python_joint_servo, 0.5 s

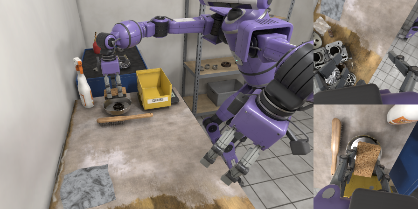R joints 125 26 -83 37 -82 89 -141, 761 35 115, 0 0 -100, -1 -100 0, 61. L joints 30 99 19 51 107 -101 -74, 506 666 231, 24 -29 -93, -76 -65 0, 128. Torso joints 350. Camera 733 973 592, -17 -83 -53, -98 22 -3
right.servo_j([2.185, 0.448, -1.454, 0.642, -1.425, 1.548, -2.469])
right.gripper.move(0.061)
left.servo_j([0.527, 1.724, 0.323, 0.897, 1.871, -1.755, -1.294])
left.gripper.move(0.128)
torso.move(0.350)

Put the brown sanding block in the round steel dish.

right.servo_j([2.159, 0.448, -1.460, 0.657, -1.437, 1.514, -2.460])
right.gripper.move(0.051)
left.servo_j([0.530, 1.723, 0.320, 0.897, 1.872, -1.756, -1.294])
